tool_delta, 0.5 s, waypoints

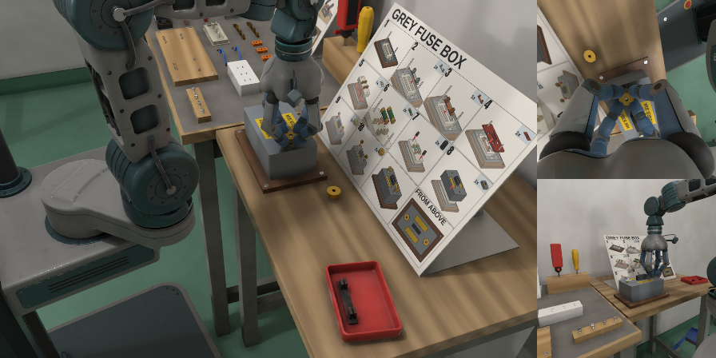R 39 534 743, 0 100 0, -70 0 72, 17, tips 0 -18 156, 18 0 156, 0 18 157, -18 0 157. Base. Camera 633, 0 65 76, 100 0 0

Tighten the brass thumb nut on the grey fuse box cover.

R500500499500500630485t500524484i463500472m500463472r537500472 B500500500
